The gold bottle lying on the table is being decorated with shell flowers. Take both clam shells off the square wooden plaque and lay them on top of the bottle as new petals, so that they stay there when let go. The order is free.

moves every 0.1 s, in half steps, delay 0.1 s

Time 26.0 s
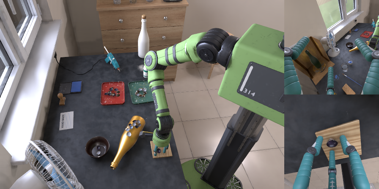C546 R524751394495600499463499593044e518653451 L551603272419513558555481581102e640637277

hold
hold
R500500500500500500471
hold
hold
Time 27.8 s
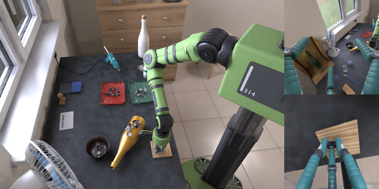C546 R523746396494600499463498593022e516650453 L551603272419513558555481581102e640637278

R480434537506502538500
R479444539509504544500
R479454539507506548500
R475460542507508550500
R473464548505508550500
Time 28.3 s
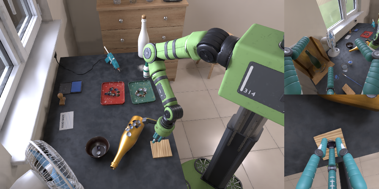C546 R519735403466594504469484594022e517646457 L551603272419513558555481581102e640637278

R468466556505510550500
R457464573501514540500
R446462590494518530500
R435462605487524513500
R431468607482528499500
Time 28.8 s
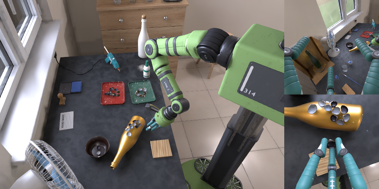C546 R511728417444582509482478596022e518642461 L552603272419513558555481581102e640637278

R436476594479532485500
R447486576478534475500
R460492555480534469500
R470498538482532465500
R480500525484530463500
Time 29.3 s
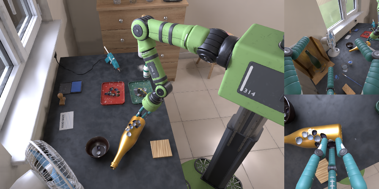C546 R499725434459591507504494600022e503612457 L551603272419513558555481581102e640637278

R487502517486526463500
R493502509490518473500
hold
hold
hold
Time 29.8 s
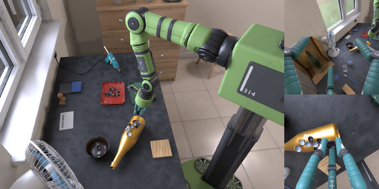C546 R498725436476597505515499599022e499604453 L551603272419513558555481581102e640637278

hold
hold
R498516502499500484500
R496530502498500470500
R496538498496500470500
R496536496497500480500
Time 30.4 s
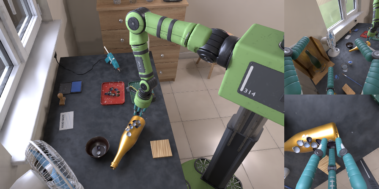C546 R498728436485599505515497599022e499605452 L552603272419513558555481581102e640637277

R498526496
R500518500
hold
R500504500500500500515
R500502500
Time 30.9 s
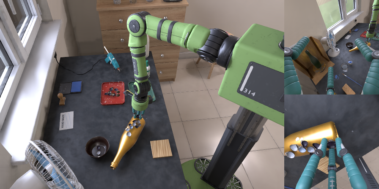C546 R497733436491600504515498599022e500609454 L551603272419513558555481581102e640637277

hold
hold
hold
R500500500
hold
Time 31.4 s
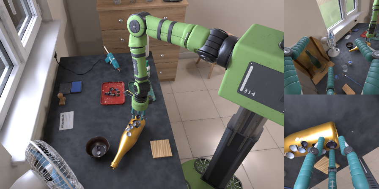C546 R497733436491600504515498599037e501609455 L551603272419513558555481581102e640637277

hold
R500478500
R500456500498500504500
R500426500497500512500
R502408502493500520500
R504404504490500531500
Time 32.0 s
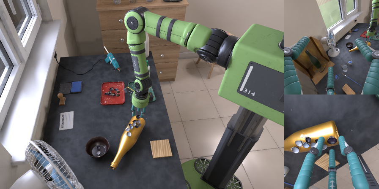C546 R497723436486599502515500599037e498599450 L551603272419513558555481581102e640637278

R506410504485500539540
R506426502481498545540
R506440500479498547540
R506456498479498547532
R506470498479498547500
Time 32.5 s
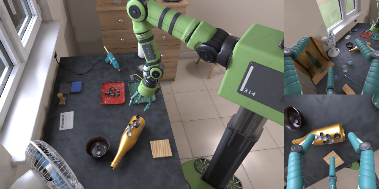C546 R498708437458590491512515598090e501591453 L552603272419513558555481581102e640637278

R504480498485498539500
R502490498
hold
R500500500498500504500
hold
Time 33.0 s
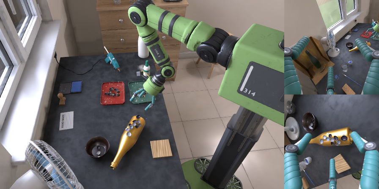C546 R499706437443581485508523597090e502597456 L551603272419513558555481581102e640637278

R500500500
hold
hold
hold
hold
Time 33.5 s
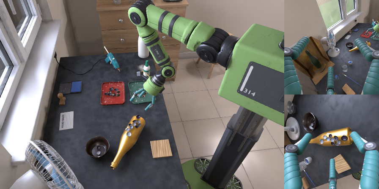C546 R499706437443581485508524597090e502597456 L551603272419513558555481581102e640637277

hold
hold
hold
hold
hold
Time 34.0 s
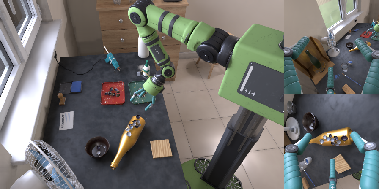C546 R499706437443581485508524597090e502597456 L551603272419513558555481581102e640637277

done
